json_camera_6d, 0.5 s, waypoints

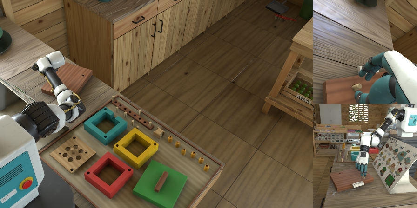R -572 -143 1744, -10 68 72, -54 -64 54, 28, tips 15 25 124, 24 68 125, 6 69 125, -10 40 65, -21 39 59. Base. Camera 1288, 10 -69 -72
{"arm": {"position": [-0.572, -0.143, 1.744], "rotation": [-0.833, 0.340, -0.437, -0.545, -0.645, 0.536], "gripper": 0.028, "thumb": [0.015, 0.025, 0.124], "index": [0.024, 0.068, 0.125], "middle": [0.006, 0.069, 0.125], "ring": [-0.010, 0.040, 0.065], "little": [-0.021, 0.039, 0.059]}, "base": [0.000, 0.000, 0.000]}

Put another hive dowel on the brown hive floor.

{"arm": {"position": [-0.569, -0.161, 1.725], "rotation": [-0.833, 0.338, -0.439, -0.544, -0.645, 0.536], "gripper": 0.028, "thumb": [0.015, 0.025, 0.124], "index": [0.024, 0.068, 0.125], "middle": [0.006, 0.069, 0.125], "ring": [-0.010, 0.041, 0.066], "little": [-0.021, 0.039, 0.059]}, "base": [0.000, 0.000, 0.000]}
